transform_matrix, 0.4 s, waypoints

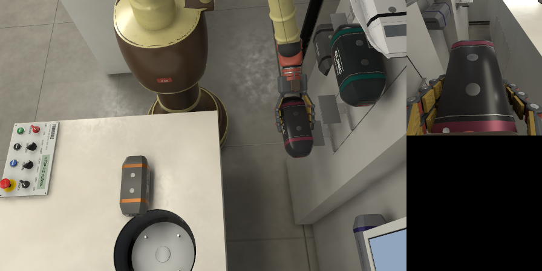R 475 483 129, 84 4 -54, 5 -100 0, 92. Camera 953 227 1186, -40 -6 -91, 3 100 -8
matrix: 0.542 0.047 0.839 0.475 0.023 -0.999 0.040 0.483 0.840 -0.002 -0.543 0.129; gripper: 0.092

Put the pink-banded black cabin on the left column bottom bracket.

matrix: 0.542 0.047 0.839 0.475 0.024 -0.999 0.040 0.506 0.840 -0.002 -0.543 0.129; gripper: 0.083
